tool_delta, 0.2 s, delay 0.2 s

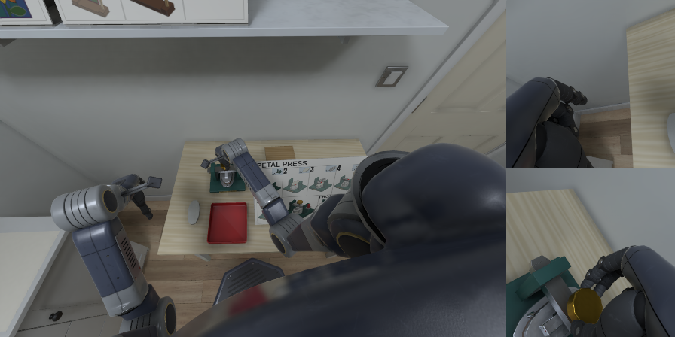R -125 661 457, 1 100 0, -50 1 87, 33, tips 16 23 124, 24 71 125, 6 71 125, -10 41 59, -21 39 54. L -325 507 223, 0 100 0, 45 0 -89, 72, tips 15 12 123, 16 -106 124, 6 -43 74, -10 -40 66, -21 -39 60. Base. Head -27 57. Camera 787, 0 84 55, 100 0 0

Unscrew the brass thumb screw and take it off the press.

R499500500499500400485t501530490i498484496m500486496r500501497l500501497 L501500500500500500500t500500500i500500500m500500500r500500500l500500500 B500500500
